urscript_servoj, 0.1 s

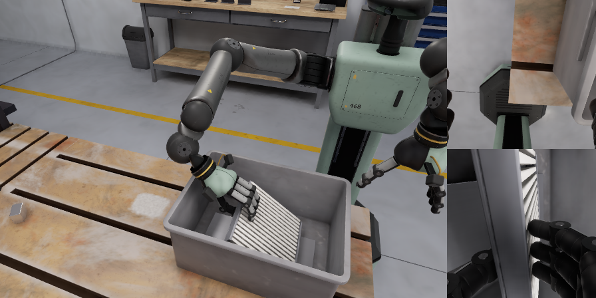R joints 119 45 -136 67 -42 68 44, 637 -297 128, -1 70 -71, 0 71 70, 19, tips 0 -21 146, 23 15 146, 0 15 146, -23 16 146. L joints 138 3 -124 77 -71 55 -110, 557 26 236, -3 -4 -100, 2 -100 4, 126, tips 0 76 145, 23 -74 147, 0 -74 147, -23 -74 147. Torso joints 529. Camera 1119 -189 706, -75 -27 -61, -34 94 0
servoj([2.0838, 0.7822, -2.3804, 1.1686, -0.7349, 1.1954, 0.7595]) # right
rq_move(217) # right
set_thumb([0.000, -0.021, 0.146]) # right
set_index([0.023, 0.015, 0.146]) # right
set_middle([0.000, 0.015, 0.146]) # right
set_ring([-0.023, 0.016, 0.146]) # right
servoj([2.4044, 0.0591, -2.1664, 1.3438, -1.2394, 0.9592, -1.9264]) # left
rq_move(0) # left
set_thumb([0.000, 0.076, 0.145]) # left
set_index([0.023, -0.074, 0.147]) # left
set_middle([0.000, -0.074, 0.147]) # left
set_ring([-0.023, -0.074, 0.147]) # left
set_torso([0.529])

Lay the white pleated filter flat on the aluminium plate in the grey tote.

servoj([2.0746, 0.7710, -2.3660, 1.1545, -0.8190, 1.1633, 0.6885]) # right
rq_move(247) # right
set_thumb([0.000, -0.011, 0.142]) # right
set_index([0.023, 0.012, 0.145]) # right
set_middle([0.000, 0.010, 0.144]) # right
set_ring([-0.023, 0.011, 0.144]) # right
servoj([2.4051, 0.0561, -2.1683, 1.3401, -1.2404, 0.9624, -1.9285]) # left
